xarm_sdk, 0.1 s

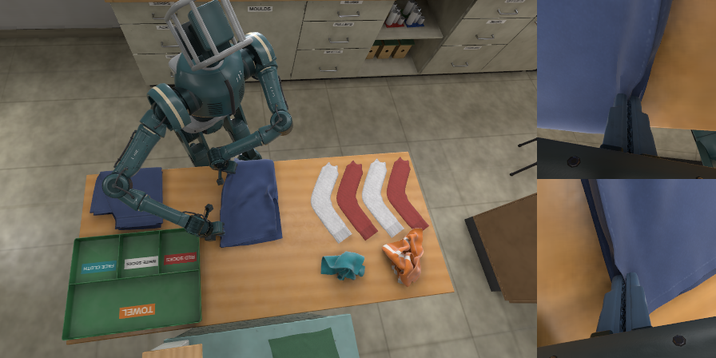R 457 -319 25, 24 35 -91, 54 73 42, 2. L 252 -109 29, 6 25 -97, -82 -54 -19, 2. Base. Camera 731 -428 1323, -24 31 -92, 66 74 8
right.set_servo_cartesian([457.3, -319.5, 25.2, 155.0, -0.5, 143.7])
right.set_gripper_position(17)
left.set_servo_cartesian([252.2, -109.0, 28.9, -168.8, 10.2, -54.5])
left.set_gripper_position(16)
base.move(0.0, 0.0, 0.0)

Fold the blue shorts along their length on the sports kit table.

right.set_servo_cartesian([456.4, -320.9, 21.3, 155.1, -0.6, 143.6])
right.set_gripper_position(1)
left.set_servo_cartesian([252.3, -108.9, 27.3, -168.8, 10.2, -54.5])
left.set_gripper_position(0)
base.move(0.1, -0.1, 0.0)
